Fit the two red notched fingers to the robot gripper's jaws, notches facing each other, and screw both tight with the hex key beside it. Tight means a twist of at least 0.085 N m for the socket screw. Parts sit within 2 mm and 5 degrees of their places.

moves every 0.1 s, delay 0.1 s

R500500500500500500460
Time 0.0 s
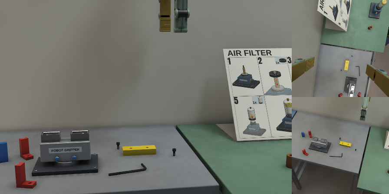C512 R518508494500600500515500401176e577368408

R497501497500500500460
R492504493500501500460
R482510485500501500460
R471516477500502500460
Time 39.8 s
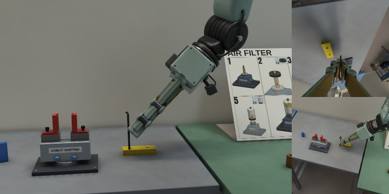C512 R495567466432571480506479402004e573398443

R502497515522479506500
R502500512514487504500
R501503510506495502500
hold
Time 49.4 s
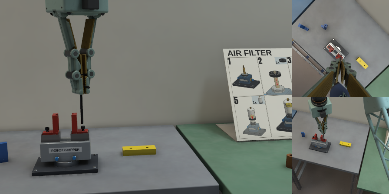C512 R461537451499600501571500570004e539383396

hold
R501502501500499499500
R501504502
R501504501
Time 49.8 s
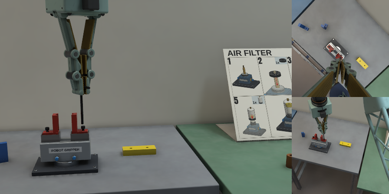C512 R462538451500600500571500571004e539384396

R501503500
R500503500
R500504500
R500503500499500500500
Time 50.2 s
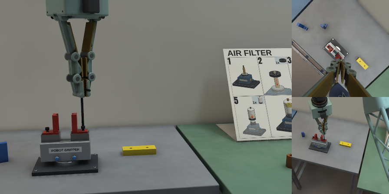C512 R462539451500600501571500571004e539384396

hold
hold
hold
R500503499500517500500
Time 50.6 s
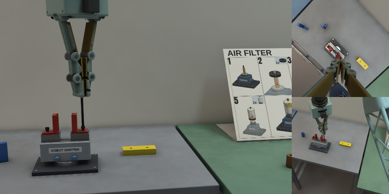C512 R462539451500600500571500571004e538384397

R500503499500534500500
R500503499500540500500
R500502500500540500500
R500502500500540500500
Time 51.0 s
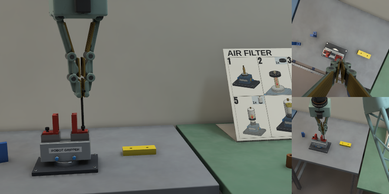C512 R462539451500600501595500530004e539384396

R500502500499540500500
R501502500500541500500
R501502499500541500500
R501502499500540500500
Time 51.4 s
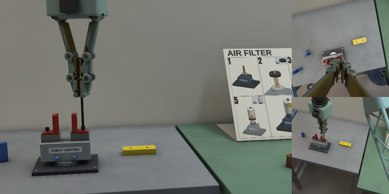C512 R462539451500600501593500463004e539384396

R500502500499540500500
R500502500499540500500
R500502500500540500500
R500501500500541500500
